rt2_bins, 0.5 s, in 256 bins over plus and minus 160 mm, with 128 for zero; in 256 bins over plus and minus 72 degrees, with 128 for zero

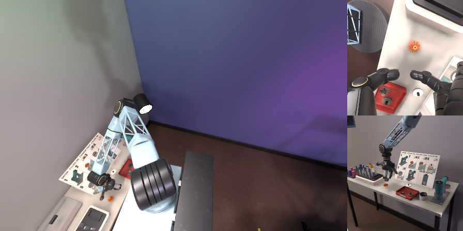R 488 -42 87, -1 0 -100, 97 22 -1, 24, tips 0 -25 157, 30 125 157, 0 22 160, -30 122 159. Camera -43 125 1234, 15 -67 -73, -98 -21 0

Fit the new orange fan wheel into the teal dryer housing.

0 141 168 117 128 128 102 216 128 128 128 128 128 128 128 128 128 128 128 128
